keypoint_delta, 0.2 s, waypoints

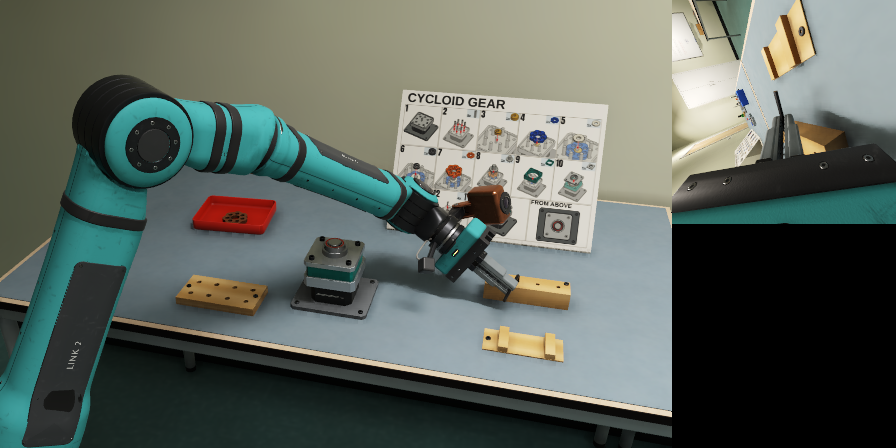R 297 695 1008, 76 50 -41, -44 87 24, 4. Camera 749, 0 49 87, 100 1 0

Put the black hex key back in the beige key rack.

R500496499497504501501496499
